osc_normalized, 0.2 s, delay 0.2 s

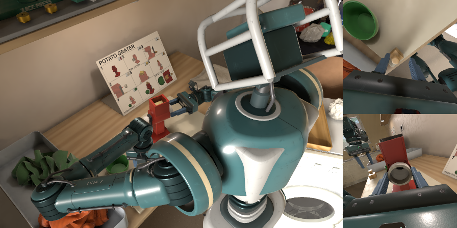R 480 -108 957, 16 99 -1, 99 -16 -2, 58. L 301 154 950, 0 -1 -100, -72 -70 1, 52. Base. Camera -185 440 1753, 55 -47 -69, -65 -76 0

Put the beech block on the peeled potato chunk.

[0.000, 0.000, 0.000, 0.000, 0.000, 0.000, 0.18, -0.022, 0.027, -0.013, 0.012, 0.004, -0.014, 0.06, 0.000, 0.000, 0.000]
